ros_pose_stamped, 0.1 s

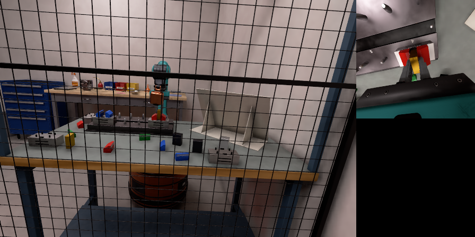R 567 -73 125, 0 1 -100, 20 98 1, 18. Base. Camera 1563 -170 346, -95 20 -25, 19 98 6
pose: {position: {x: 0.5667, y: -0.0727, z: 0.1245}, orientation: {x: 0.098, y: 0.995, z: 0.003, w: 0.002}}
gripper: {position: 0.0176}
base: {forward: 0.0000, left: 0.0000, turn_left: 0.000}

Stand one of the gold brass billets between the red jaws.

pose: {position: {x: 0.5667, y: -0.0727, z: 0.1245}, orientation: {x: 0.098, y: 0.995, z: 0.003, w: 0.001}}
gripper: {position: 0.0316}
